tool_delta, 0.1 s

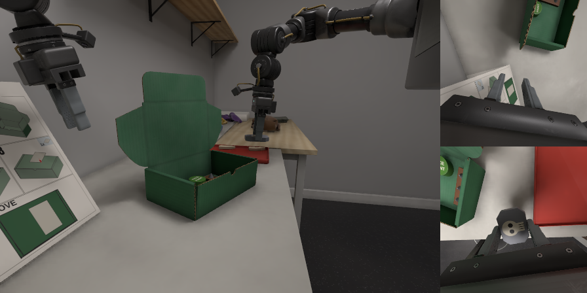R 122 136 770, -8 100 -2, 2 2 100, 55. L -259 57 435, 19 96 19, 79 -3 -62, 36. Base. Camera 1052, 0 22 97, 100 -1 0

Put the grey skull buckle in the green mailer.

R517457500498500518494 L500500500 B500500500
